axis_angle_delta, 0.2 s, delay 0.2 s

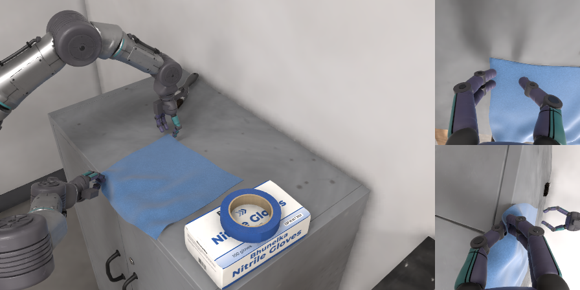R 202 260 9, 19 85 -50, 11 48 87, 0, tips 0 -4 98, 8 4 98, -8 4 98. L 329 437 33, -1 0 -100, 80 -60 -1, 26, tips 0 19 96, 8 -18 97, -8 -18 97. Camera 533 -398 662, -8 78 -62, 99 10 1

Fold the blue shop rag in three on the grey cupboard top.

right position: 0.0 0.0 0.0; thumb: 0.0 1.9 -1.0; index: 0.0 -1.5 -0.8; middle: 0.0 -1.4 -0.7
left position: -0.1 -0.1 -1.1; gripper: 2.6; thumb: 0.0 0.1 0.0; index: 0.0 0.0 0.0; middle: 0.0 0.0 0.0
